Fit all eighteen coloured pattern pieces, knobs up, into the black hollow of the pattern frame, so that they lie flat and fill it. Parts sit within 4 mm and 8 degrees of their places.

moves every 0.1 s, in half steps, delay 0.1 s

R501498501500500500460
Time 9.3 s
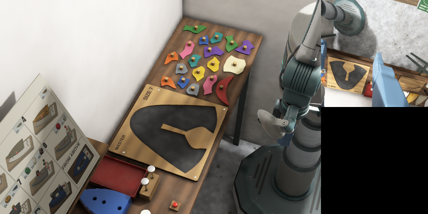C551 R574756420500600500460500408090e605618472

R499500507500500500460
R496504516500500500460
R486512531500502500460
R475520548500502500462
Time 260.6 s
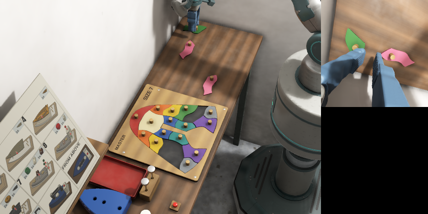C551 R524825613498600494466494406022e576694571

R511506528503508500500
R507510513
R501514504
R499514499
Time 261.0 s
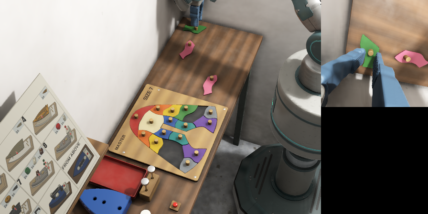C551 R526827621498600495460495409022e577697575

R500510497
R503504497
hold
hold
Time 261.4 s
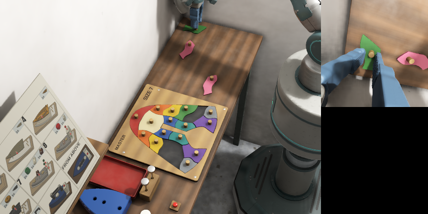C551 R526830622498600495460495409022e576698576

hold
hold
R501498496
R500498494
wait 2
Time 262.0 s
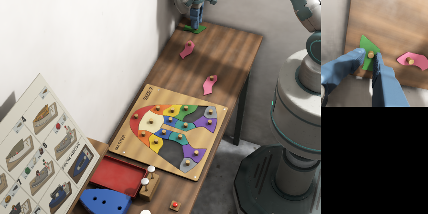C551 R526830621498600495460495408022e576698576

hold
R501498496
R504500496
R504504496
R501508499
R500510500
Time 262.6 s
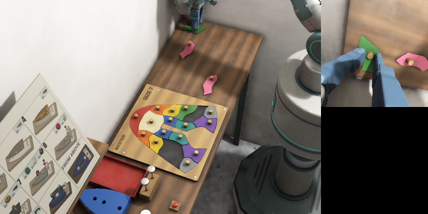C551 R527831621498600495460495408022e576698576

R501508499
R501508496
R501508496
R501506499
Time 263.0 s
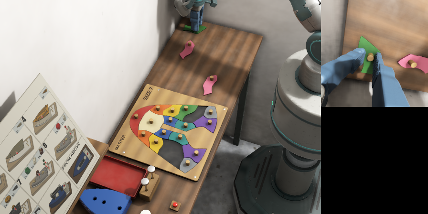C551 R527833621498600495460495408022e575700577

R501504499
hold
R501500496
hold
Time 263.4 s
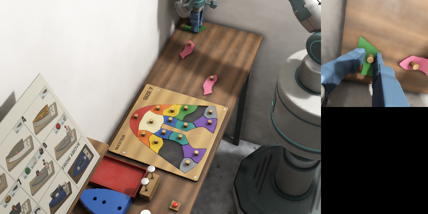C551 R527835621498600496460495408022e574701577

hold
R501498496500500500488
hold
R501498499
hold
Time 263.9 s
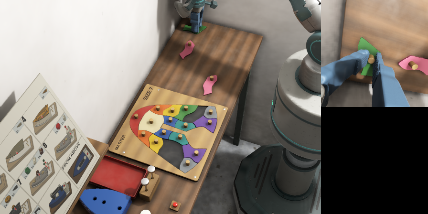C551 R527834621498600495460495409014e574700577

hold
R500500497500502500496
R500500497500502500504
hold
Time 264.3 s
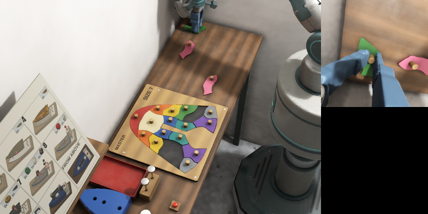C551 R527834621498600495459495409013e574701577

hold
R500496497
R500490497
R501480499
R501472499
R501468499
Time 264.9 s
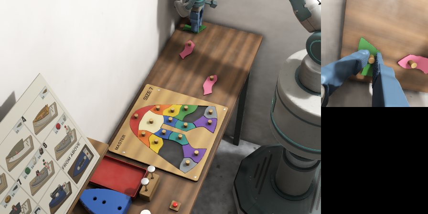C551 R527833621498600495459495409013e575700577

R499466499
R496470490500502500500
R490478476500506500500
R479486456500512500500
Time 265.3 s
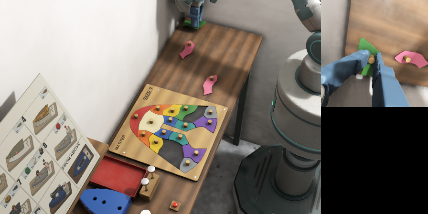C551 R526827620498600495459495409013e577696574

R470494439500516500500
R463500424500520500500
R458502414499524501500
R463498410499526501500
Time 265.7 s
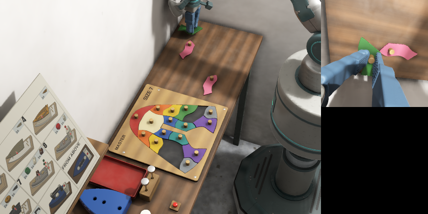C551 R520825608497600496448495415013e573693568

R465494410499526501500
R464494408499524501500
R460496407499524501500
R464496405499526501500
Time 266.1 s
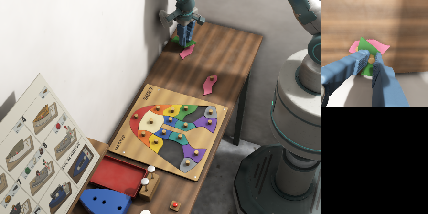C551 R511825589496600496433494426013e569691557

R472498403499526501500
R474498404499524501500
R472500403499524501500
R475500403499526501500
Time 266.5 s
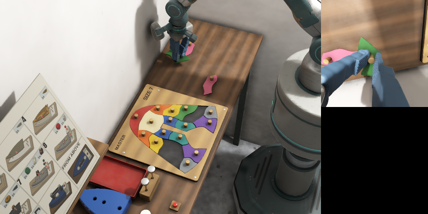C551 R504825568495600497420494441013e566689546

R478498403499526501500
R478496403499524501500
R477496404497524500500
R475496403497526500500
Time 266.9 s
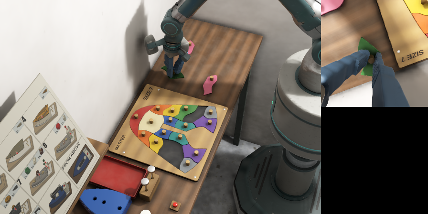C551 R498826546494600498410493457013e563688534

R478496400499526501500
R487496397499524501500
R494494398499524501500
R495494402499526501500
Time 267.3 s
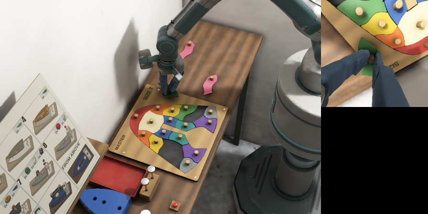C551 R493825524493600499403493476013e561689522

R495494405499526501500
R497498404499524501500
R498500400500524500500
R501500397500524500500
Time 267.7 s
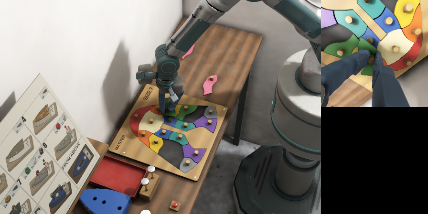C551 R492825502492600500400492495013e560689510

R501496397497526500500
R502494401497526500500
R502494407499524501500
R504494417499522501500
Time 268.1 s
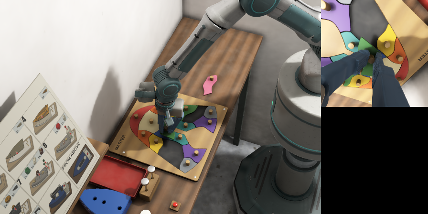C551 R492825480493600502401493514013e560692498

R505496429499518501500
R505500452499514501500
R505504472499508501500
R504508487
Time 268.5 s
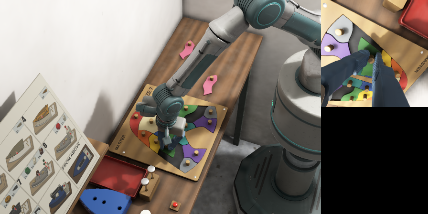C551 R492825464492600503404492528013e561695489

R504512496
R506514500
R506512500
R503506500
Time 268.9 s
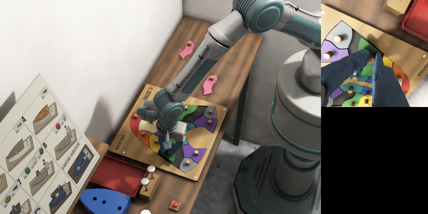C551 R493828462492600502405492529013e560696488

R501502501500502500500
hold
R503498500500500500500
hold
